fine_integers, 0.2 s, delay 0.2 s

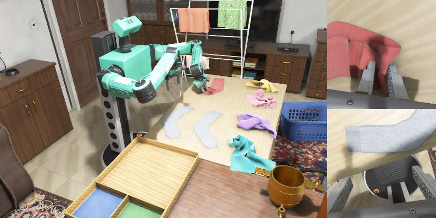R 420 -42 971, 0 0 -100, -19 -98 0, 100. L 518 281 800, 23 35 -91, -51 -75 -42, 21. Base. Camera 1079 -1364 1668, -42 75 -51, 89 46 -7
42005,-4174,97115,-31236,2950,81,10046,51824,28056,79970,-26021,7895,-1617,2114,0,0,0

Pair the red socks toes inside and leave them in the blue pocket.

42039,-4156,97107,-31241,2952,89,10046,52120,28575,79772,-26029,7902,-1609,970,11,7,1
